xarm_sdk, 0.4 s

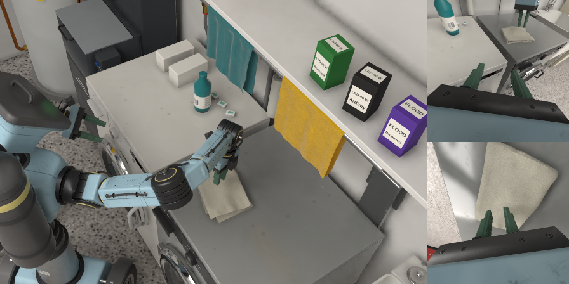R 217 -610 82, -18 7 -98, 89 -42 -20, 25. L 270 -170 147, 16 -88 -45, -99 -15 -7, 58. Camera -727 -746 1422, 63 11 -77, 21 -98 3
right.set_servo_cartesian([217.1, -610.3, 81.6, -168.7, 1.1, 64.8])
right.set_gripper_position(196)
left.set_servo_cartesian([269.9, -170.0, 147.4, -171.3, -63.1, -89.2])
left.set_gripper_position(450)

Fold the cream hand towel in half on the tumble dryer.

right.set_servo_cartesian([186.5, -624.4, 78.4, -174.2, 1.6, 48.8])
left.set_servo_cartesian([269.9, -170.0, 147.3, -171.2, -63.1, -89.1])
